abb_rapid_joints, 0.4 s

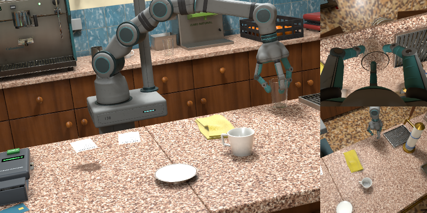R joints -55 46 1 54 -1 70 7, 509 573 77, 9 10 -99, 65 74 14, 59, tips 0 -38 178, 36 20 178, -34 19 178. Camera 2133 -263 561, -94 21 -28, 25 96 -10
MoveAbsJ [-55.1,46.2,1.2,54.3,-0.9,70.4,6.7], vmax, fine, tool0;
g_MoveTo 59.2;
Set_thumb [0.0,-37.8,178.2];
Set_index [35.8,20.1,178.3];
Set_middle [-34.5,18.9,178.3];

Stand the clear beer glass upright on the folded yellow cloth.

MoveAbsJ [-55.0,46.0,0.3,53.1,-0.9,72.5,6.6], vmax, fine, tool0;
g_MoveTo 44.2;
Set_thumb [0.0,-24.0,172.9];
Set_index [16.3,9.5,170.3];
Set_middle [-15.5,9.3,170.5];
